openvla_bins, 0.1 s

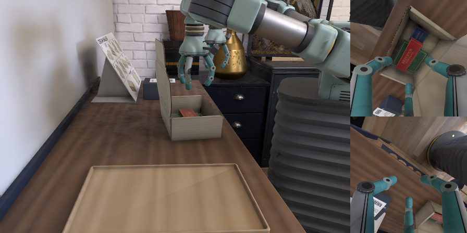R 170 -231 1287, -1 94 34, 18 33 -92, 59, tips 0 -37 146, 33 19 147, -32 19 146. L 59 -113 963, -1 94 34, -34 32 -88, 80, tips 0 48 147, 42 -24 147, -42 -24 147. Base. Camera 370, 1 -94 -34

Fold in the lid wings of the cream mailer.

128 128 127 128 128 128 106 128 128 128 128 128 128 128 128 128 128 128 127 128 128 128 144 128 128 128 128 128 128 128 128 128 128 126 131
